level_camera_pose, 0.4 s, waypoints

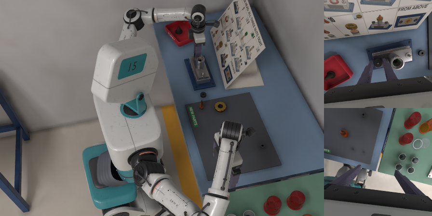R 173 1253 631, 0 100 0, 32 0 -95, 128. L 115 1358 1319, 0 100 0, 13 0 -99, 36. Base. Camera 1425, -4 81 59, 100 4 0
R543813408500600500532500405128 L529839580500600500513500401036 B500500500

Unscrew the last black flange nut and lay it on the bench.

L528840580500600500431500428036
